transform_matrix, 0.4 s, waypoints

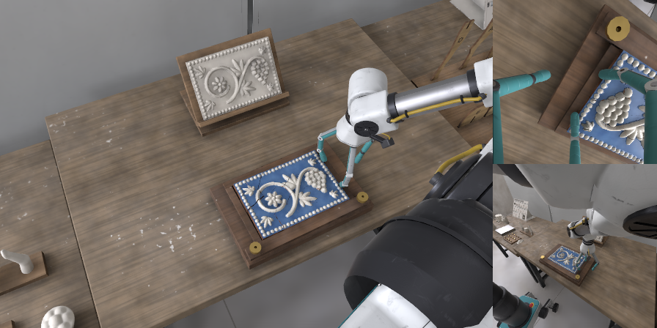R 324 -501 53, 0 0 -100, 28 96 0, 85, tips 0 -49 199, 42 24 200, -42 24 199. Base. Camera 51 97 997, 40 -37 -84, -68 -73 0
matrix: -0.959 0.283 -0.002 0.324 0.283 0.959 0.000 -0.501 0.002 0.000 -1.000 0.053; gripper: 0.085; thumb: 0.000 -0.049 0.199; index: 0.042 0.024 0.200; middle: -0.042 0.024 0.199
base: 0.000 0.000 0.000

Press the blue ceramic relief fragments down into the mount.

matrix: -0.959 0.283 -0.001 0.326 0.283 0.959 0.002 -0.497 0.002 0.001 -1.000 0.053; index: 0.042 0.025 0.200; middle: -0.042 0.025 0.199
